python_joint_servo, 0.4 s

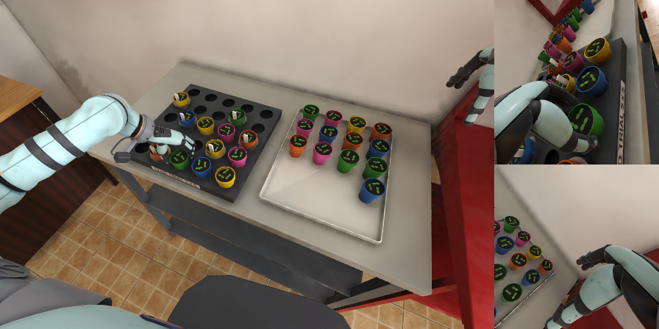R joints 136 76 -127 114 100 -56 79, 505 -243 288, 0 0 -100, 100 0 0, 81, tips 13 -10 103, 18 89 104, 3 89 105. L joints 15 65 -14 110 103 -73 -9, 419 304 59, 0 0 -100, -58 82 0, 43, tips 13 -11 104, 18 -67 105, 3 -66 105. Torso joints 291. Base. Head 15 50. Camera 106 21 550, 56 17 -81, 26 -97 -2
right.servo_j([2.376, 1.334, -2.220, 1.993, 1.747, -0.971, 1.382])
right.gripper.move(0.081)
right.move_thumb(0.013, -0.010, 0.103)
right.move_index(0.018, 0.089, 0.104)
right.move_middle(0.003, 0.089, 0.105)
left.servo_j([0.254, 1.130, -0.247, 1.927, 1.804, -1.273, -0.163])
left.gripper.move(0.043)
left.move_thumb(0.013, -0.011, 0.104)
left.move_index(0.018, -0.067, 0.105)
left.move_middle(0.003, -0.066, 0.105)
torso.move(0.291)
base.move(0.000, 0.000, 0.000)
head.move(0.264, 0.874)

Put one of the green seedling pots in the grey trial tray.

right.servo_j([2.375, 1.333, -2.219, 1.991, 1.748, -0.970, 1.381])
left.servo_j([0.254, 1.128, -0.249, 1.925, 1.803, -1.273, -0.165])
left.gripper.move(0.046)
left.move_thumb(0.013, -0.010, 0.104)
left.move_index(0.018, -0.068, 0.105)
left.move_middle(0.003, -0.067, 0.105)
